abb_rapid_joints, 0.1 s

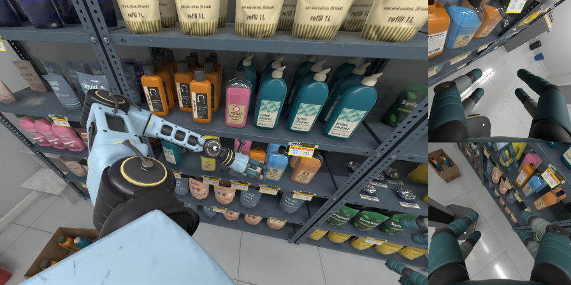R joints 51 32 -30 118 -92 98 -126, 412 -49 1169, 2 62 -78, 96 19 18, 65, tips 19 -41 131, 19 41 131, -19 41 131, -19 -41 131. L joints 59 97 -94 124 -60 5 -89, 449 293 983, 67 -49 -56, -1 -76 65, 54, tips 19 35 131, 19 -35 131, -19 -35 131, -19 35 131. Torso joints 780. Camera 100 71 1486, 41 61 -67, 83 -56 0
T_ROB_R: MoveAbsJ [51.0,32.4,-30.2,118.4,-92.0,98.1,-126.2], vmax, fine, tool0;
T_ROB_R: g_MoveTo 65.4;
T_ROB_R: Set_thumb [18.6,-40.7,130.9];
T_ROB_R: Set_index [18.6,40.9,131.0];
T_ROB_R: Set_middle [-18.6,40.8,131.0];
T_ROB_R: Set_ring [-18.6,-40.9,131.0];
T_ROB_L: MoveAbsJ [59.3,96.8,-94.3,123.6,-59.7,5.0,-88.8], vmax, fine, tool0;
T_ROB_L: g_MoveTo 54.0;
T_ROB_L: Set_thumb [18.6,35.2,131.4];
T_ROB_L: Set_index [18.6,-35.0,131.3];
T_ROB_L: Set_middle [-18.6,-35.0,131.3];
T_ROB_L: Set_ring [-18.6,35.0,131.3];
Set_torso [780.0];

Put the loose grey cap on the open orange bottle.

T_ROB_R: MoveAbsJ [50.8,31.7,-30.8,118.0,-93.3,99.2,-127.1], vmax, fine, tool0;
T_ROB_R: g_MoveTo 65.9;
T_ROB_R: Set_thumb [18.6,-41.0,130.9];
T_ROB_R: Set_index [18.6,41.5,131.1];
T_ROB_R: Set_middle [-18.6,41.5,131.1];
T_ROB_R: Set_ring [-18.6,-41.5,131.1];
T_ROB_L: MoveAbsJ [38.8,94.7,-77.9,122.7,-57.9,-1.8,-90.6], vmax, fine, tool0;
T_ROB_L: g_MoveTo 54.2;
T_ROB_L: Set_index [18.6,-35.0,130.6];
T_ROB_L: Set_middle [-18.6,-35.0,130.6];
T_ROB_L: Set_ring [-18.6,35.0,130.6];
